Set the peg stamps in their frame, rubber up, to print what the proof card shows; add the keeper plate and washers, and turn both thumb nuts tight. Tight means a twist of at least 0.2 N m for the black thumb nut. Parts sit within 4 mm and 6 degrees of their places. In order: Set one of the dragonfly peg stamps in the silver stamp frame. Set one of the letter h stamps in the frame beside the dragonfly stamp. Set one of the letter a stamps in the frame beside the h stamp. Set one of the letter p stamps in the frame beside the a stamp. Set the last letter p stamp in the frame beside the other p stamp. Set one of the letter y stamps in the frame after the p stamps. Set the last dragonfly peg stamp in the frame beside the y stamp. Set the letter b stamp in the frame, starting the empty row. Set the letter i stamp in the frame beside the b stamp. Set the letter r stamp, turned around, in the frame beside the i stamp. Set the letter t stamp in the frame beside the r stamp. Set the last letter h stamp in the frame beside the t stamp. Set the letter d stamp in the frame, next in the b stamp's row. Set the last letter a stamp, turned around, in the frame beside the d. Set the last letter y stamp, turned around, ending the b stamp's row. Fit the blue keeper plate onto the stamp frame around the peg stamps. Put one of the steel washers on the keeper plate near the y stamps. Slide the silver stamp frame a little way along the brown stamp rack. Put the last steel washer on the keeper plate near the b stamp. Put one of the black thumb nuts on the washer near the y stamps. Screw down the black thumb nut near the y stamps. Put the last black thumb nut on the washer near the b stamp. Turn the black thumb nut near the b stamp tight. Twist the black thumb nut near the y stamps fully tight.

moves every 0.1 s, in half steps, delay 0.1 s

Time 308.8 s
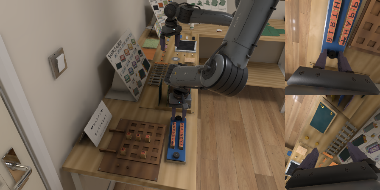C536 R538633558501600498417499445094e624588538 L537676451500600500400500503036e550575380

L501500502498398501500
L498500501498398501500
L500500500500400500500
L500500500501400502500
L499500503501398502500e562514514
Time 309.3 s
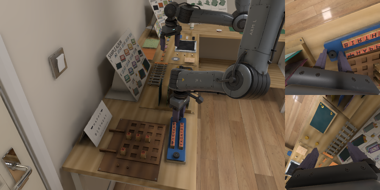C536 R538633558501600498417500445094e624588538 L536676451501600499442500419036e567581381

L499500503500402500500e559512517
L500500500500422500500
L502500499500444500500
L500500500500470500500
hold
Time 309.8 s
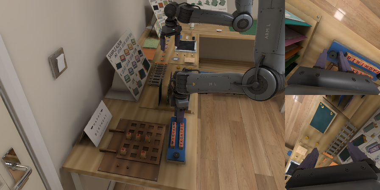C536 R538633558501600498417500445094e624588538 L536676451501600500519500402036e582584385

hold
hold
L500500500500500500464
hold
hold
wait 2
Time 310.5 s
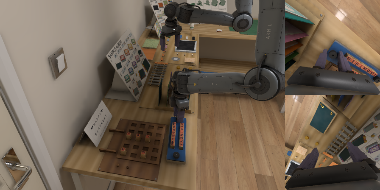C536 R538633558501600498417500445094e624588538 L536676451501600500523500403036e583584386

hold
hold
hold
L498500501501504502500
L498500501501520502500
L498500501500540500500
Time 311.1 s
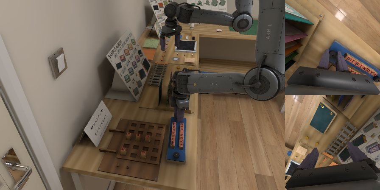C536 R538633558501600498417500445094e624588538 L536676451501600500523500403024e583584385

L501500502500566500500
L501500502501584502500
L501500502500592500500e434484479
L501500502500592500500e431484484
L501500502500592500500
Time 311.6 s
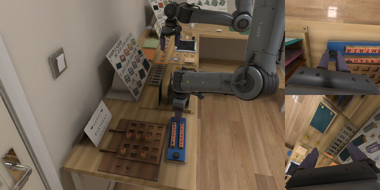C536 R538633558501600498417500445094e624588538 L536676451500600499467499406024e570581382

L501500502500592500500
L501500502500592500500
L500500500500592500500
L500498500500592500500
L500498500500592500500
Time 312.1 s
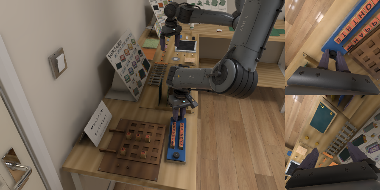C536 R538633558501600498417500445094e624588538 L537676451500600499403500475024e554576380

L498498501500592500500
L498498501500592500500
L498498501500592500500
L498500501500592500500
L498498501500592500500e454476514
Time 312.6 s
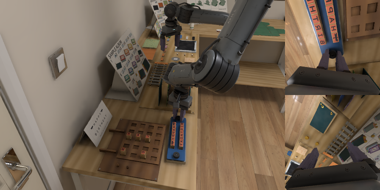C536 R538633558501600498417500445094e624588538 L538676451499600500420499560024e542571381

L498498501500592500500
L498498501500592500500
L498498501500592500500
L498498501498592501500
L498498501498588501500
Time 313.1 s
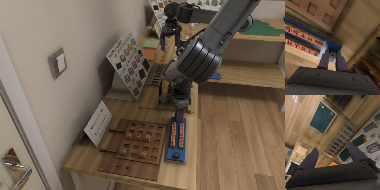C536 R538633558501600498417500445094e624588538 L537676450499600501496499600024e531565385

L498498501500572500500
L500498500500552500514
L500498500500528500512
hold
hold
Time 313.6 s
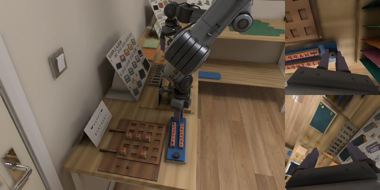C536 R538633558501600498417500445094e624588538 L537676450500600501552500586024e525561389

hold
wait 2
L499502498
L499502498500496500500
L500500500500478500500
L501500502500456500500
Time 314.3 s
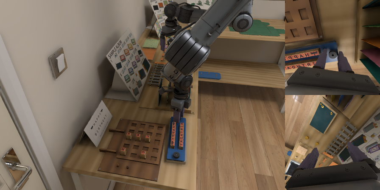C536 R538633558501600498417500445094e624588538 L537676450500600501552499586036e525561388

L501500502500430500500
L500500500500408500500
L500500500500400500500e535522484
L500500500498398501500e535520486
L500500500500398500500e540522486
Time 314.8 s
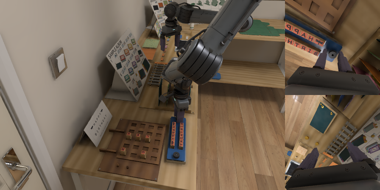C536 R538633558501600498417500445094e624588538 L537676450500600500484499599036e532566384

L502500499500398500500
L502500499500398500500
L500500500500400500500
L500500500500400500500
L498500501500398500500
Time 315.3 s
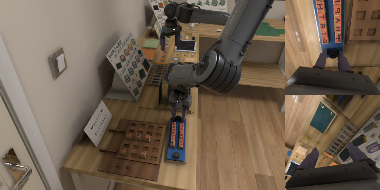C536 R538633558501600498417500445094e624588538 L537676451500600500409500541036e544572380

L498500501500398500500
L500500500498398501500
L501500502500400500500
L500502500500400500500
L500500500500398500500e556516506
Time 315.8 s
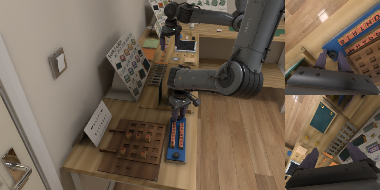C536 R538633558501600498417500445094e624588538 L537676451501600499415500447036e560578380

L501500502500398500500
L498500501499400503500
L500500500498404501500
L500500500500420500500
L500500500501444502500
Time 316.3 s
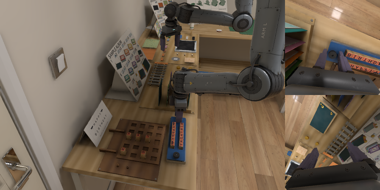C536 R538633558501600498417500445094e624588538 L536676451501600500504500400036e577583384

L499500498501472502500
L500500500500492500500
hold
hold
L500500500500500500464
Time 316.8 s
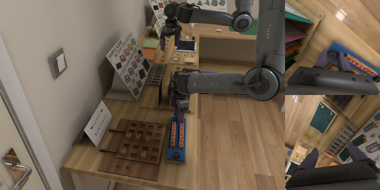C536 R538633558501600498417500445094e624588538 L536676451501600500523500403036e583584385

hold
hold
hold
hold
hold
L500500500500504500500
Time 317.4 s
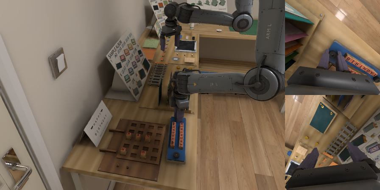C536 R538633558501600498417500445094e624588538 L536676451501600500523500403025e583584385

L500500500500520500500
L500500500500542500500
L500500500500566500500e449492481
L500500500500584500500e435486478
L500500500500590500500
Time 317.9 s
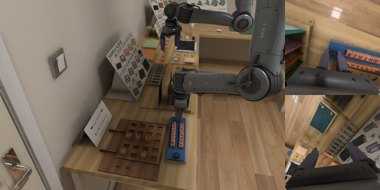C536 R538633558501600498417500445094e624588538 L536676451501600500484500401025e576583383

L500500500500592500500
L500500500500592500500
L500500500500592500500
L500500500500592500500
L500500500500592500500
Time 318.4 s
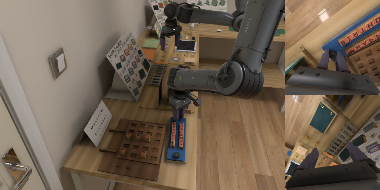C536 R538633558501600498417500445094e624588538 L537676451500600499418500443025e560578380

L500500500500592500500
L500500500500592500500
L500500500500592500500e448478504
L500500500500592500500
L500500500500592500500
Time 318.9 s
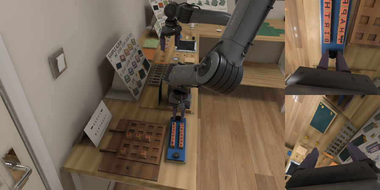C536 R538633558501600498417500445094e624588538 L537676451499600499407500537025e546573381

L500500500500592500500
L500500500500592500500
L500500500500592500500
L500500500500592500500
L500500500500592500500
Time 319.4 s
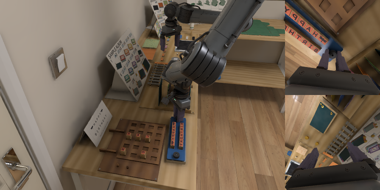C536 R538633558501600498417500445094e624588538 L537677451499600500462500592025e535568383

L500500500500592500500
L500500500500588500500
L500498500500572500500e467480520
L500498500500552500514
L500498500500528500511
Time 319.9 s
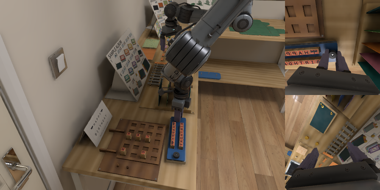C536 R538633558501600498417500445094e624588538 L537677450499600501542500591025e525562388

hold
hold
hold
hold
L500502500500496500500
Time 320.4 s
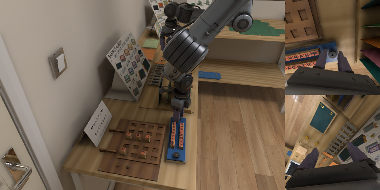C536 R538633558501600498417500445094e624588538 L537676450499600501553500585036e524561389

L500502500500478500500
L500500500500456500500
L501500497500430500500
L500500500500408500500
L500500500500400500500
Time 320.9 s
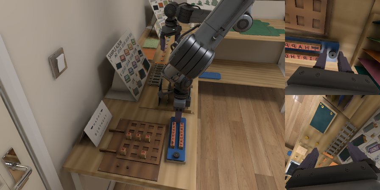C536 R538633558501600498417500445094e624588538 L537676450499600500513500599036e527563387

L500500500500398500500
L500500500500398500500
L500500500500398500500
L500500500500398500500
L500500500500398500500e539518491
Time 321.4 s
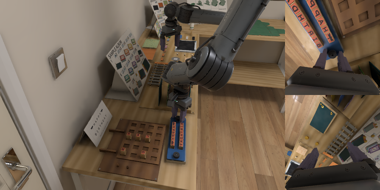C536 R538633558501600498417500445094e624588538 L537676451499600500424500565036e539570382

L500500500500400500500
L500500500500400500500
L502500499500398500500
L501500502500398500500
L501500502500400500500
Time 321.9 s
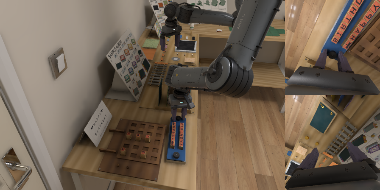C536 R538633558501600498417500445094e624588538 L537676451500600499404500474036e552576379

L500500500498400501500
L500500500498398501500
L501500502501398502500
L500500500501400502500e562514510
L499500498500404500500e558512516
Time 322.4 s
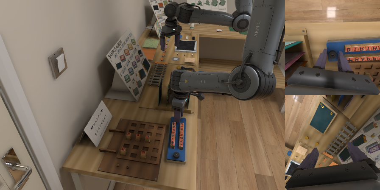C536 R538633558501600498417500445094e624588538 L536676451501600499468500405036e570581381

L498500501500420500500
L501500502500444500500
L500500500501470502500
hold
L499500498498500501500
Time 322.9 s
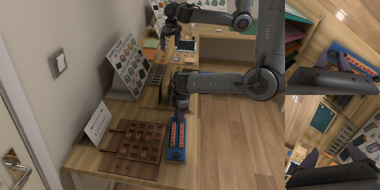C536 R538633558501600498417500445094e624588538 L536676451501600500523500403036e582584385

hold
hold
L500500500500500500464
hold
hold
hold
